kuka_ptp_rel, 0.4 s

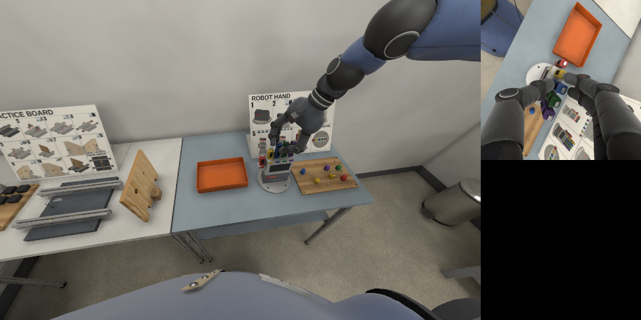R joints 120 50 -104 136 -59 16 143, 554 -94 229, 7 38 -92, 76 58 30, 20, tips 0 -24 176, 15 13 176, -15 24 178. Torso joints 580. Base. Camera 133 1 613, 66 7 -75, 9 -100 0

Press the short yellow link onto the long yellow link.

PTP_REL {A1 0.81, A2 0.11, A3 0.64, A4 -0.44, A5 -0.63, A6 1.83, A7 -0.91}
GRIP(25.0)
SET_thumb({thumb_x 0.0, thumb_y 0.9, thumb_z 0.0})
SET_index({index_x 0.0, index_y 1.9, index_z 0.9})
SET_middle({middle_x 0.0, middle_y -1.0, middle_z -1.0})
